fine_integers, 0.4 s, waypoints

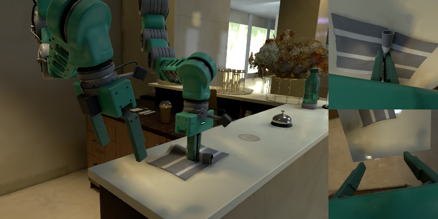R 385 -352 331, 3 32 -95, 100 -10 0, 104. L 423 -117 227, 0 0 -100, -10 -99 0, 6. Base. Camera 734 -697 515, -56 80 -22, 81 58 2
38453,-35235,33132,-21520,-19470,-3484,10371,42324,-11737,22662,31351,-1628,38,575,0,0,0

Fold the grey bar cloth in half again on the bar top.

38432,-35206,33110,-21520,-19469,-3482,10371,42246,-11619,23426,31376,-1421,41,581,10,-10,2
